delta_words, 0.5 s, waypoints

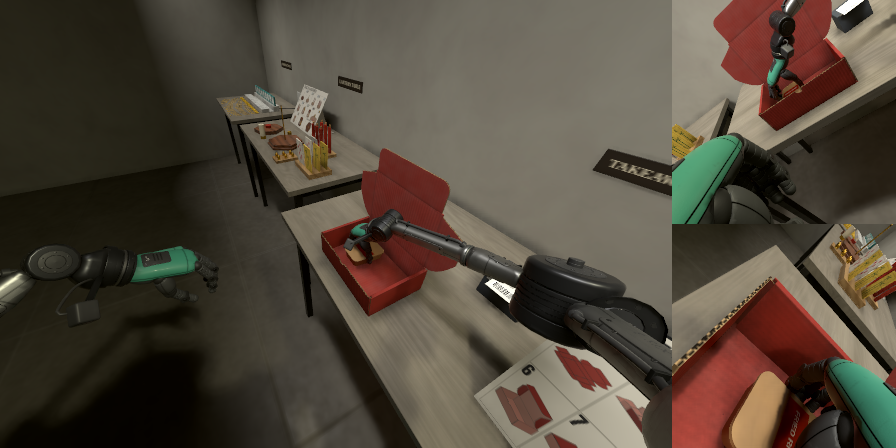R 89 560 546, 12 99 7, -48 0 88, 67, tips 15 5 126, 21 87 125, 4 88 125, -13 89 122, -27 87 109. L -279 425 297, 13 99 11, -76 17 -62, 21, tips 15 -29 124, 21 -65 125, 4 -65 125, -13 -65 121, -27 -67 109. Base. Head -5 35. Camera 1368, 0 63 78, 100 -1 0

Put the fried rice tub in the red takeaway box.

R down 1 tipaway 0 open 5t500497500i500503500m500503500r500503500l500501500 L right 0t500500500i500500500m500500500r500500500l500500500 B500500500
